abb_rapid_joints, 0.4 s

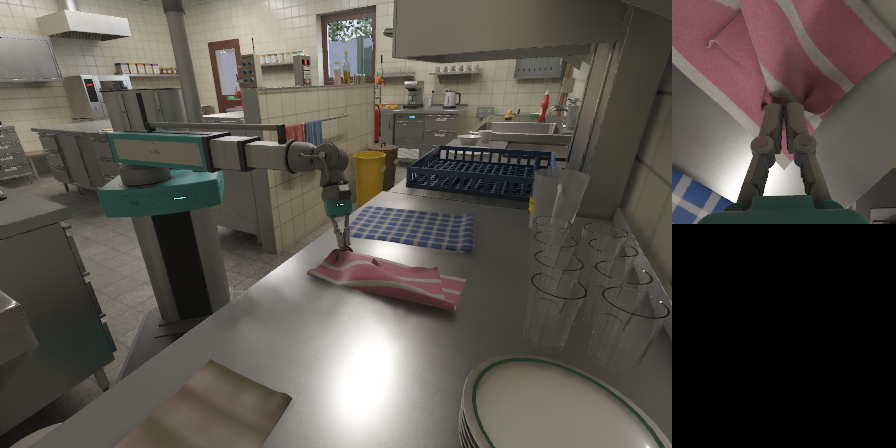R joints -50 88 103 -22 -73 -126, 571 515 42, 47 0 -88, -1 -100 0, 2. Torso joints 565. Camera 1215 336 376, -89 23 -40, 26 97 -3
MoveAbsJ [-50.2,87.6,103.4,-22.2,-72.6,-125.5], vmax, fine, tool0;
g_MoveTo 1.7;
Set_torso [564.9];

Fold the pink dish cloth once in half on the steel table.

MoveAbsJ [-49.9,88.6,104.4,-20.6,-73.1,-126.4], vmax, fine, tool0;
g_MoveTo 0.0;
